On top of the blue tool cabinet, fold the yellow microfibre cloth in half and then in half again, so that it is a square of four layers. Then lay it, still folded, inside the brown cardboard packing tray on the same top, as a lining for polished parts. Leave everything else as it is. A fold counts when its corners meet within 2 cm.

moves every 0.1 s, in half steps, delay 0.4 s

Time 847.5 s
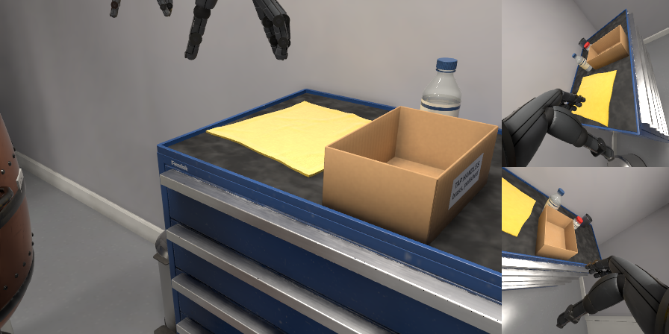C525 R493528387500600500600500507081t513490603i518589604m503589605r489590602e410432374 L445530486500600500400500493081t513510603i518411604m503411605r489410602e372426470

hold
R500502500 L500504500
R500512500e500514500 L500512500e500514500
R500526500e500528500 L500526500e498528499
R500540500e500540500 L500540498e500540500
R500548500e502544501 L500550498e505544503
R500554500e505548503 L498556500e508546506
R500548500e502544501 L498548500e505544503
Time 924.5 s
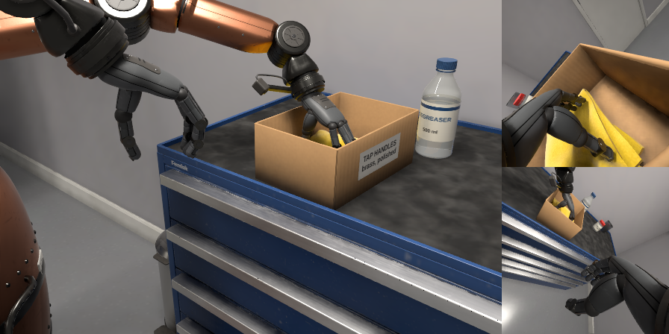C525 R471553376500600500595500532045t513510604i517568605m504568605r490569602e391459347 L528592451495600492429502570081t512510603i518412605m504410605r489410602e441528469

L470500472i500498499m500501500
L470502472
L473502474t502501500i500497499
L476500477m500501501
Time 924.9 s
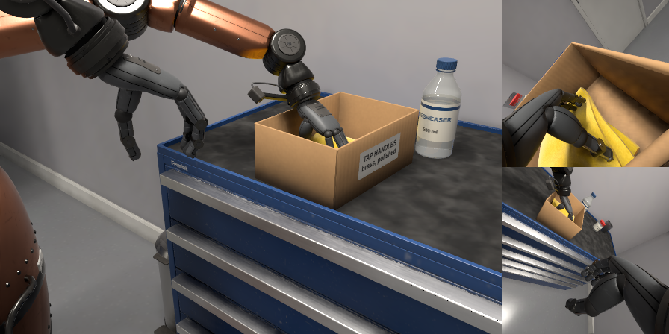C525 R471553376500600500595500532045t513510604i517568605m504568605r490569602e391459347 L525594448495600493429502570081t511510603i518412605m504410605r489410602e440523471

L479500482t503500500
L484500485i500497499
L487500489
Li501500500
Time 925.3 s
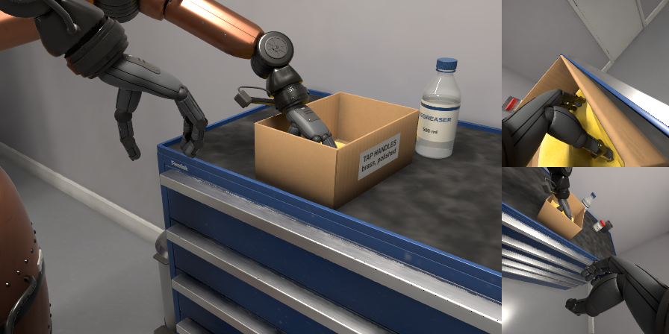C525 R471553376500600500595500532045t513510604i517568605m504568605r490569602e391459347 L519594443495600493429502570081t512511603i517411604m503410605r489410602e437516473

Li500501500
Li500502501
hold
Lt500499500
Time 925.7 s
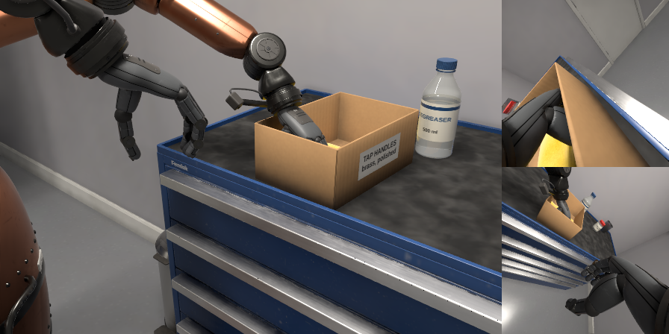C525 R471553376500600500595500532045t513510604i517568605m504568605r490569602e391459347 L517594440495600493429502570081t514511603i518409604m503410606r489410602e436514474

hold
L500492500t499499500
L502472501
L507450504t499498500m500500499
L516436508502500500500t499500500
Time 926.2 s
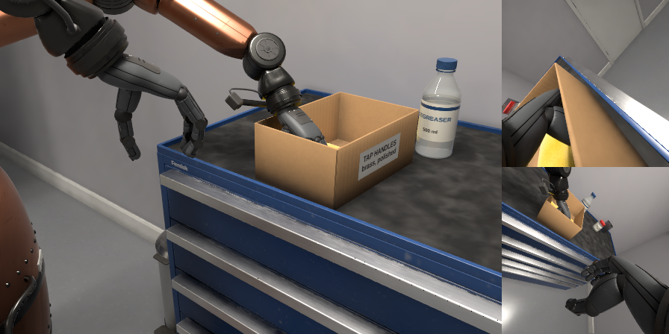C525 R471553376500600500595500532045t513510604i517568605m504568605r490569602e391459347 L517594440495600493429502570081t514511603i518411604m503410606r489410602e436514474

L531436517503500497500m500499500
L552446526507500494500
L561460528509500494500
L556470525509500494500
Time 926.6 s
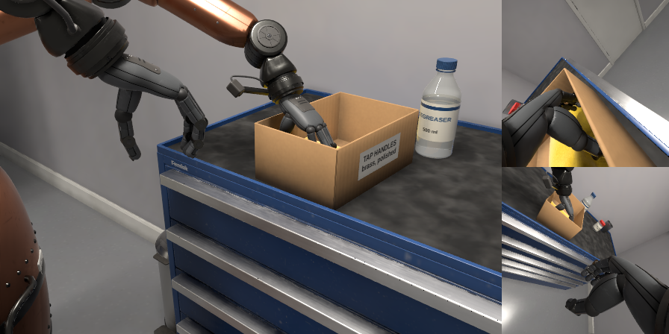C525 R471553376500600500595500532045t513510604i517568605m504568605r490569602e391459347 L518585441495600493429501570081t513509603i518411604m503411605r489410602e435510472

L540480519507500496500
L517490510
hold
L500498500
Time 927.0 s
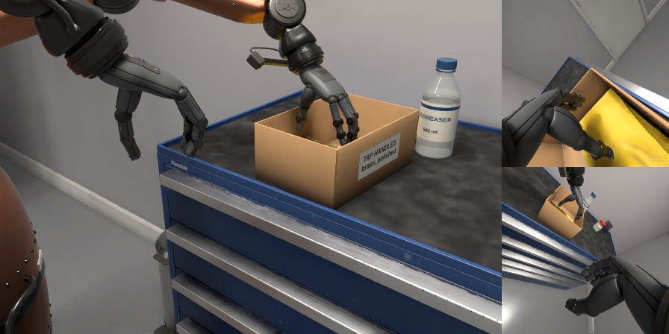C525 R471553376500600500595500532045t513510604i517568605m504568605r490569602e391459347 L530575447499600498429501570081t512510603i518411604m503410606r489410602e440516466

hold
hold
hold
hold
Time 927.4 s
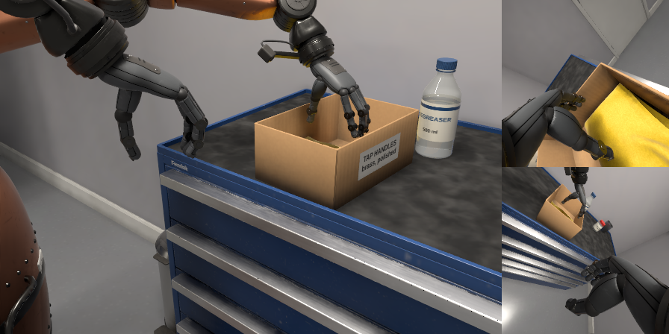C525 R471553376500600500595500532045t513510604i517568605m504568605r490569602e391459347 L532574449500600500429500570081t512510603i518411604m503410606r489410602e442518464

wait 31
L484514492496502501500
L465530484495504503500
L454538480493504506500
L453542477493504506500
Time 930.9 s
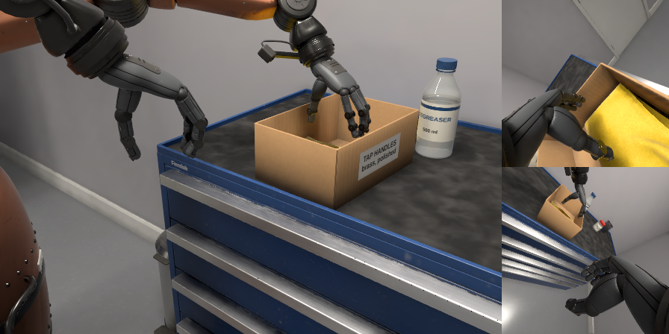C525 R471553376500600500595500532045t513510604i517568605m504568605r490569602e391459347 L532574449500600500429500570081t512510603i518411604m503410606r489410602e442518464

L462546480493504506500
L472546486495504505500
L484544492
L495538495
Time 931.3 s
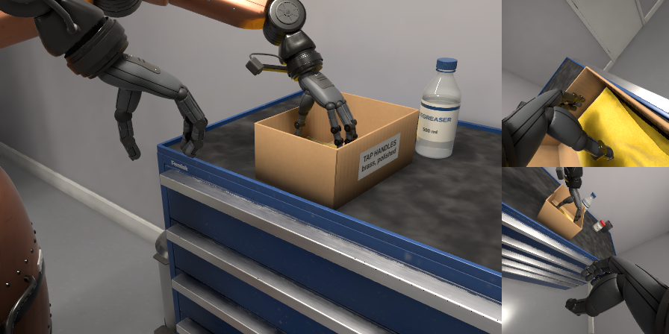C525 R471553376500600500595500532045t513510604i517568605m504568605r490569602e391459347 L524582444496600496431501572081t512510603i518411604m503410606r489410602e438514470

L500530498
L498522500
L495512503500498500500
L490506502500494500500
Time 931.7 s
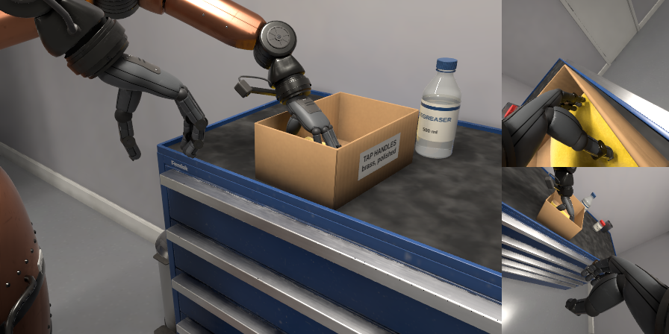C525 R471553376500600500595500532045t513510604i517568605m504568605r490569602e391459347 L520591442494600494432501573081t512510603i518411604m503410606r489410602e438517472

L488502503500492500500t501501500m500501500
L486502503500492500500m500502500
L486504503500492502500
L488502503500490502500
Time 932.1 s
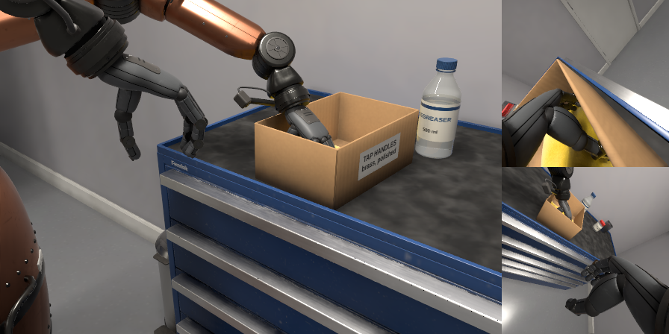C525 R471553376500600500595500532045t513510604i517568605m504568605r490569602e391459347 L519594442495600493431501572081t512510603i518411604m503409605r489409602e438517473

L488502501500490502500t502501500m500502500
L488502503500492500500
L492502502t502500499
L496504501500498502500t502500499r500501500
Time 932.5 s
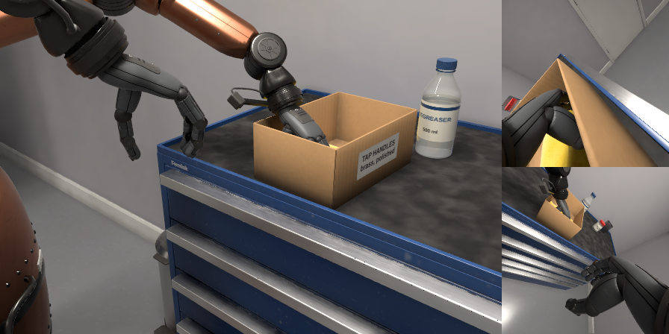C525 R471553376500600500595500532045t513510604i517568605m504568605r490569602e391459347 L517594442495600493426501568081t512510603i518411604m503409605r490409602e436514474

hold
L498502500t502499500m500502501
Lt502497502r500501501
Lt502495502
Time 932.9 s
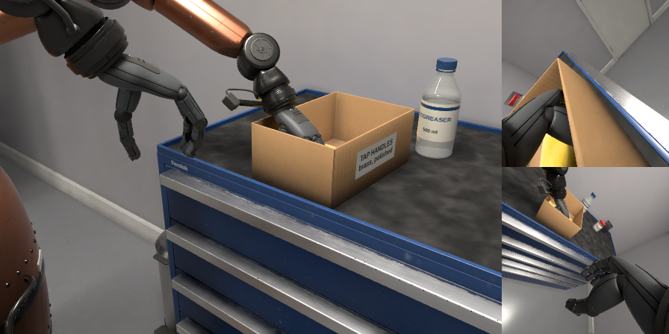C525 R471553376500600500595500532045t513510604i517568605m504568605r490569602e391459347 L516594443495600493424501565081t512511602i518411604m504410605r490409602e435512475

L500486502t502495502r500502501
L502464501t502495501m499503500
L512444505502500500500r500501500
L523434509501502498500t499502500m500499500r500499500
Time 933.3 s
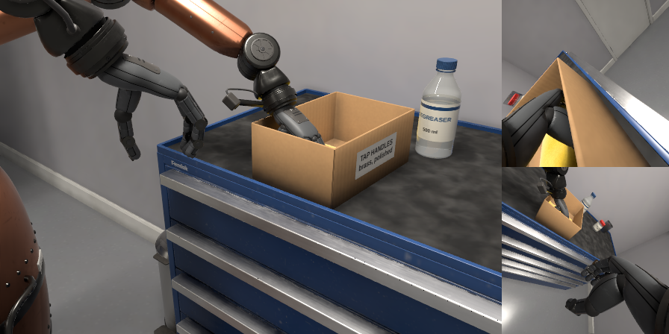C525 R471553376500600500595500532045t513510604i517568605m504568605r490569602e391459347 L516594443495600493424501565081t513510603i518411604m504410605r490409602e435512474

L543438514505504497500t498505499
L561452520507508494500
L565464521507508494500
L559470521507506494500
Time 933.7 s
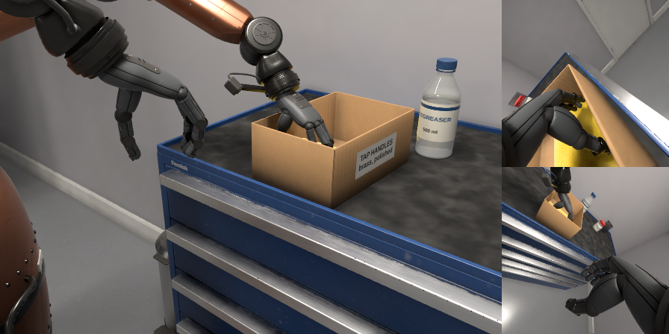C525 R471553376500600500595500532045t513510604i517568605m504568605r490569602e391459347 L518584444496600494424501566081t515506604i518411604m503412605r490411603e434508473

L536478514505504497500
L514490505
hold
hold
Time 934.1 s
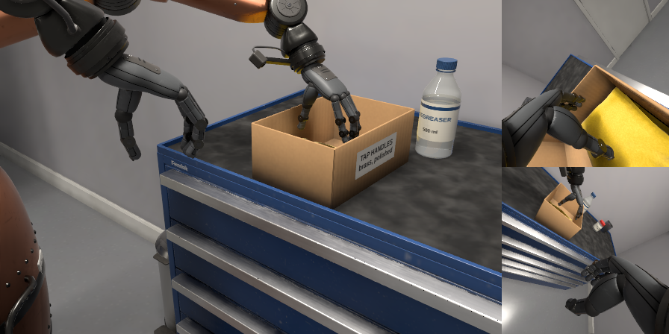C525 R471553376500600500595500532045t513510604i517568605m504568605r490569602e391459347 L531575449499600499428500569081t513510603i518411604m503411606r490410603e441517465

L496472509494500493500t500487501i500508501m500508500r500508500
L488446519488500486500t500484501i500512501m500512500r500512500
L471442540484502483500t500485501i500513501
L457456558481502482500t500495500i500511500m500511500r500510499
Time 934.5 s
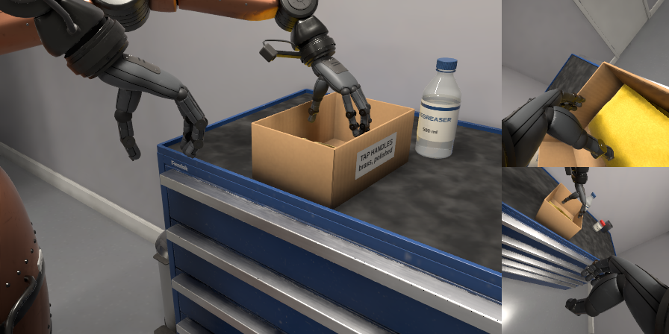C525 R471553376500600500595500532045t513510604i517568605m504568605r490569602e391459347 L533574449499600500429500570081t513510603i518411604m503411606r490410603e442520463

L446476573479500481500t500496500i500504500m500505500r500509499
L441494578481500482500i500503500m500505500r500504500
L449518568484502485500t500497500i500499500m500500499r500503500
L462538553487502489500t500489500i500505500m500503500
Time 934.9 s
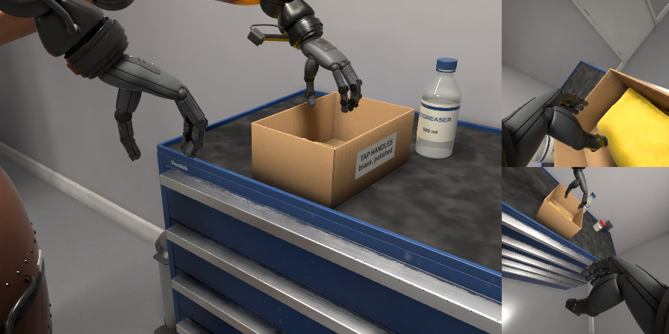C525 R471553376500600500595500532045t513510604i517568605m504568605r490569602e391459347 L528564457511599489430515570058t513495605i517425606m503423606r490422602e433510476

L479550530t500496500i500501500m500501500
L492552510t500489499i500506500m500505500
L498544500t500505500i500499500m500501500
L500534500
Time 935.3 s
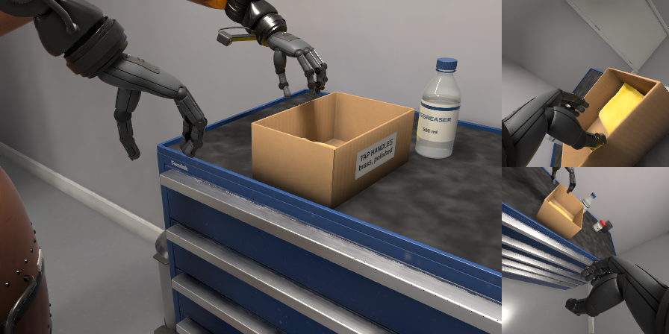C525 R471553376500600500595500532045t513510604i517568605m504568605r490569602e391459347 L517566471522595478433532567051t513491605i517428606m503427605r490428602e420510493

L500518500
hold
hold
hold
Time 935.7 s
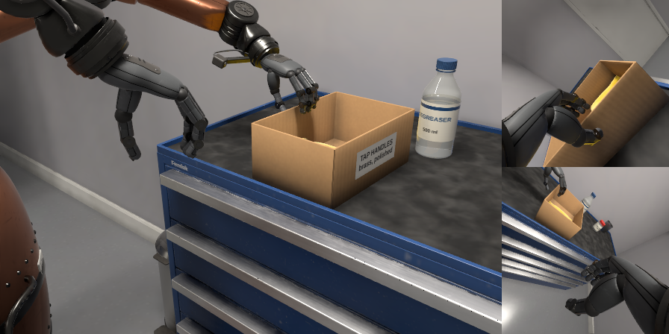C525 R471553376500600500595500532045t513510604i517568605m504568605r490569602e391459347 L516576472523595477433532567046t513488605i517430606m503430605r490428602e420516495

hold
Lt500495500i500504500m500505500r500505500
hold
Li500504500m500505500r500505500
Lt500496500i500505500m500505500r500505500
Lt500496500i500505500m500505500r500505500
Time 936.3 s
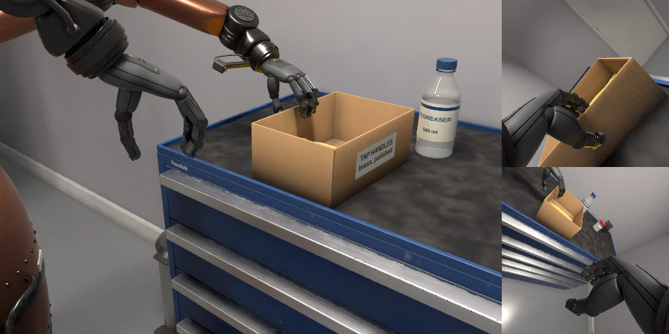C525 R471553376500600500595500532045t513510604i517568605m504568605r490569602e391459347 L516577472523595477433532567049t513491605i517430606m503430605r490429602e420516495

Lt500496500i500506500m500505500r500505500
Lt500496500i500506500m500505500r500505500
Lt500496500i500507500m500505500r500505500
Lt500496500i500507500m500505500r500505500
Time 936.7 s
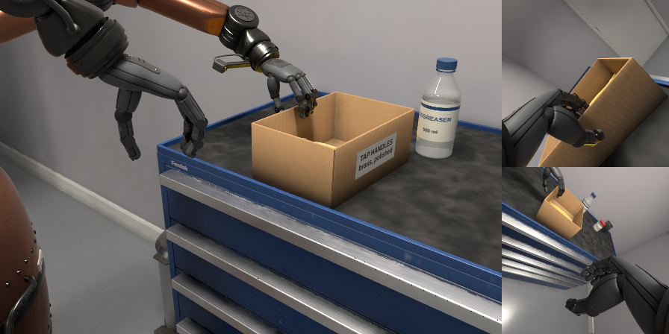C525 R471553376500600500595500532045t513510604i517568605m504568605r490569602e391459347 L516577472523595477433532567037t513486605i517436606m504437605r490436602e420516495

Lt500495500i500507500m500505500r500505500
Lt500495500i500507500m500505500r500505500
Lt500495500i500507500m500505500r500505500
Lt500495500i500507500m500505500r500505500
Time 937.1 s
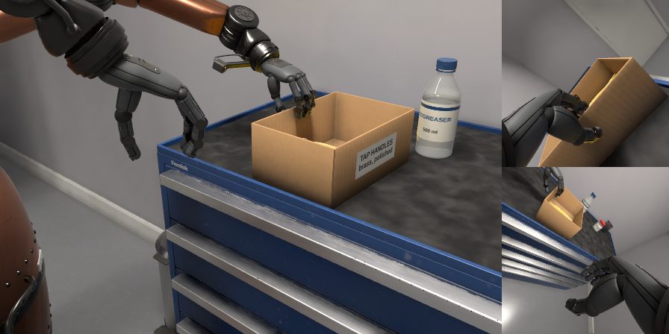C525 R471553376500600500595500532045t513510604i517568605m504568605r490569602e391459347 L516577472523595477433532567026t513481605i517444606m504443605r490442602e420516495

Lt500495500i500507500m500505500r500505500
Lt499495500i500504500m500505500r500505500
Lt499494500i500501499m500505500r500505500
Lt500494500i500500499m500506500r500505500
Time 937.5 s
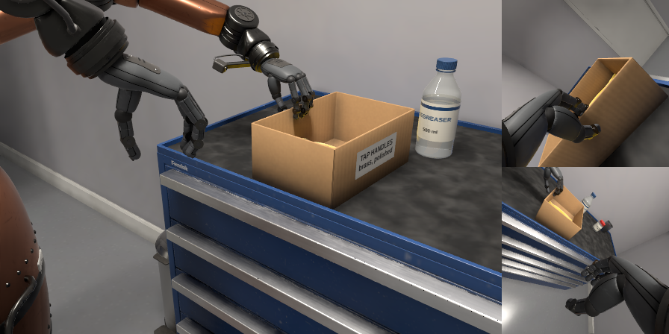C525 R471553376500600500595500532045t513510604i517568605m504568605r490569602e391459347 L516577472523595477433532567013t513476605i517451606m504449605r490448602e420516495

Lt500498499i500502499m500502500r500507500
Lt501490496i500510496m500501498r500508500
Lt502482492i499515494m500502497
Lt503474489i498515493m500504497r500504498
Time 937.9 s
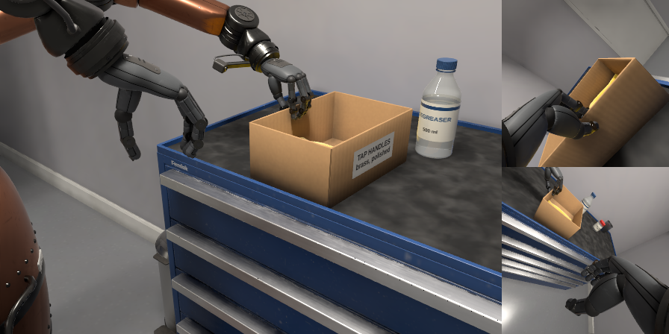C525 R471553376500600500595500532045t513510604i517568605m504568605r490569602e391459347 L516577472523595477433532567005t512471605i517454606m504455606r490454602e420516495

Li498512495r501504498
L500500500i498510495
Lt502476490
L501500498i498512494
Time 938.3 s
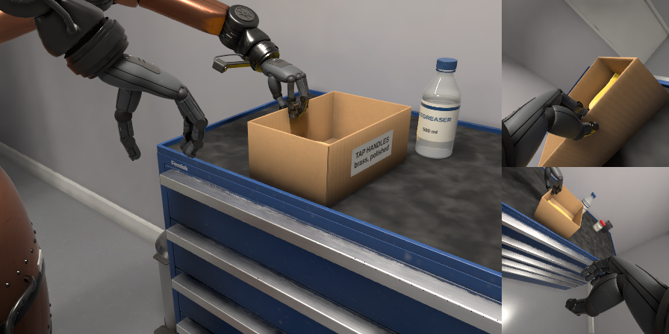C525 R471553376500600500595500532045t513510604i517568605m504568605r490569602e391459347 L516577472522595477433532567001t513472605i519460605m504458603r489459603e420516495

L513500486498498499500
L525500475497496497500
L536500464497496497500
L545500456497496497500
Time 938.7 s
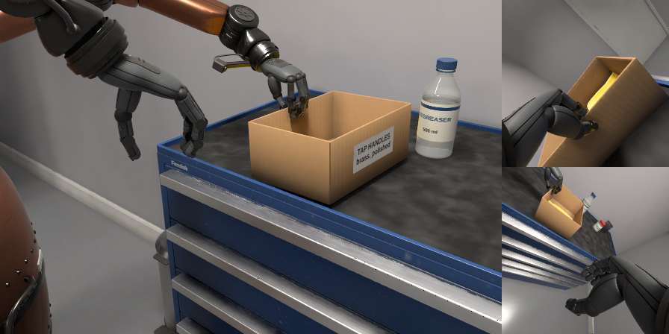C525 R471553376500600500595500532045t513510604i517568605m504568605r490569602e391459347 L516577472522595477433532567000t512471605i515459605m503458603r490460603e420516495

L550500451
L551500448497496497500
L553500446
L551500448497498497500
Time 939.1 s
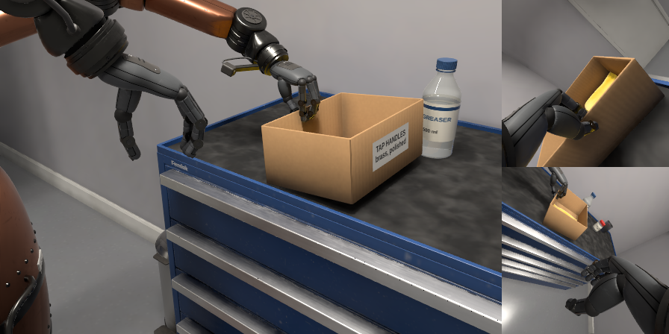C525 R471553376500600500595500532045t513510604i517568605m504568605r490569602e391459347 L524577465524594476432534565000t512471605i514459605m503459603r490460603e426518491

L546500452
L539498459499498496500
L533498467499498496500
L525498475
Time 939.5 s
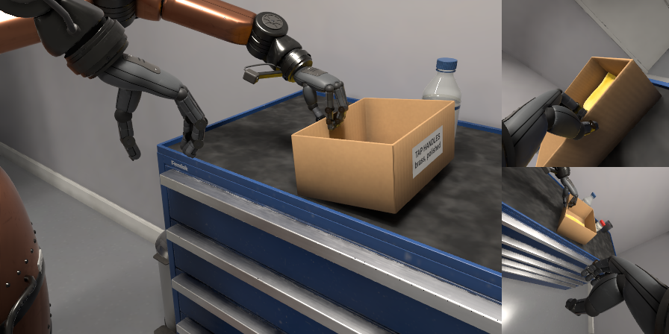C525 R471553376500600500595500532045t513510604i517568605m504568605r490569602e391459347 L535577454526594476431535563000t512471605i514459605m503459603r490460602e435524481

L513498486
hold
L500498500498500499500
hold
